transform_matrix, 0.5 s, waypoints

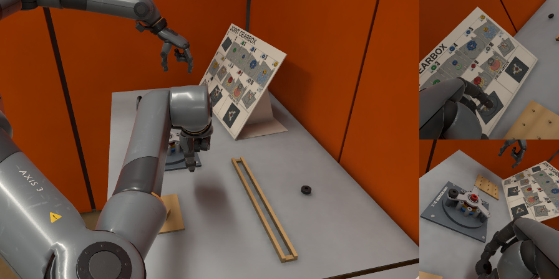R 475 -120 99, -1 0 -100, 58 81 -1, 9, tips 16 27 124, 25 62 125, 6 44 64, -13 42 57. L 660 320 164, 0 0 -100, -82 58 0, 45, tips 16 -4 124, 27 -88 125, 6 -44 75, -13 -41 67. Base. Camera 170 -708 559, 44 73 -52, 86 -51 0
right matrix: -0.812 0.584 -0.010 0.475 0.584 0.812 -0.002 -0.120 0.007 -0.007 -1.000 0.099; gripper: 0.009; thumb: 0.016 0.027 0.124; index: 0.025 0.062 0.125; middle: 0.006 0.044 0.064; ring: -0.013 0.042 0.057
left matrix: -0.576 -0.818 0.005 0.660 -0.818 0.576 0.000 0.320 -0.003 -0.004 -1.000 0.164; gripper: 0.045; thumb: 0.016 -0.004 0.124; index: 0.027 -0.088 0.125; middle: 0.006 -0.044 0.075; ring: -0.013 -0.041 0.067
base: 0.000 0.000 0.000

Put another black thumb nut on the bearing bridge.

right matrix: -0.816 0.578 -0.006 0.533 0.578 0.816 0.005 0.006 0.008 0.000 -1.000 0.097; gripper: 0.000; thumb: 0.018 0.038 0.121; index: 0.024 0.051 0.122; ring: -0.013 0.041 0.057
left matrix: -0.576 -0.817 0.004 0.660 -0.817 0.576 -0.001 0.320 -0.001 -0.004 -1.000 0.163; index: 0.028 -0.088 0.125
